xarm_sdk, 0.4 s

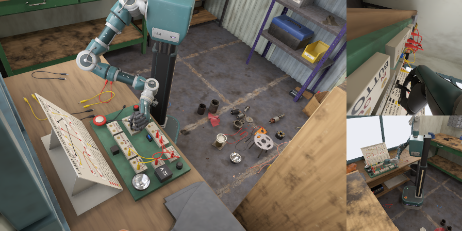R 493 -33 853, 66 -62 -42, 70 71 6, 1, tips 18 34 106, 19 56 108, 6 45 63, -10 43 56, -22 42 51. Base. Camera 1211 182 1791, -67 -3 -74, -19 97 14
arm.set_servo_cartesian([492.6, -33.0, 853.5, 171.7, 64.7, 127.8])
arm.set_gripper_position(7)
arm.move_thumb(18.2, 34.4, 106.3)
arm.move_index(18.6, 55.6, 107.8)
arm.move_middle(6.3, 44.9, 62.6)
arm.move_ring(-10.4, 43.2, 56.0)
arm.move_little(-21.9, 42.1, 51.1)
base.move(0.0, 0.0, 0.0)

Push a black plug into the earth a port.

arm.set_servo_cartesian([492.1, -33.5, 851.9, 171.8, 64.7, 127.8])
arm.set_gripper_position(0)
arm.move_thumb(18.4, 39.3, 103.5)
arm.move_index(19.1, 51.3, 105.1)
arm.move_middle(6.3, 44.6, 63.3)
arm.move_ring(-10.7, 42.7, 55.6)
arm.move_little(-21.5, 42.0, 51.1)
